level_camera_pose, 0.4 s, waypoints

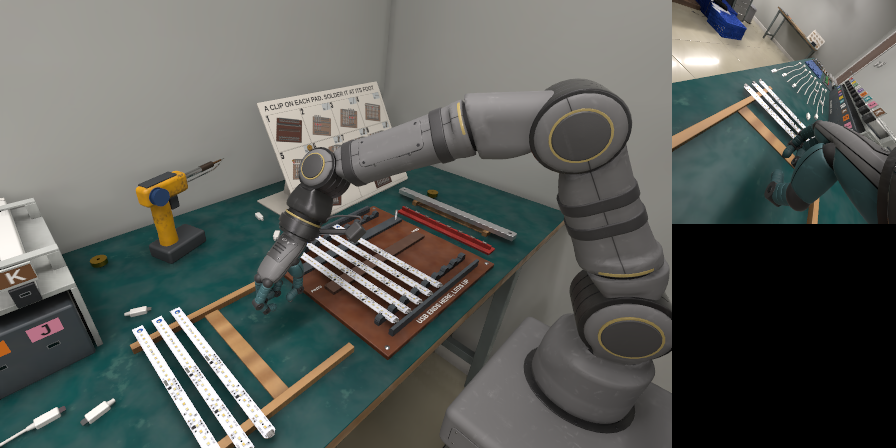R -77 406 417, 1 100 -1, -73 0 -68, 10, tips 14 23 91, 15 55 91, 5 36 62. Base. Camera 450, 1 52 85, 100 -2 0
R481601354501600499427500432010t500500500i500500500m500500500 B500500500

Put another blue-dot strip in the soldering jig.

R461603335500600500427500432010i499500501
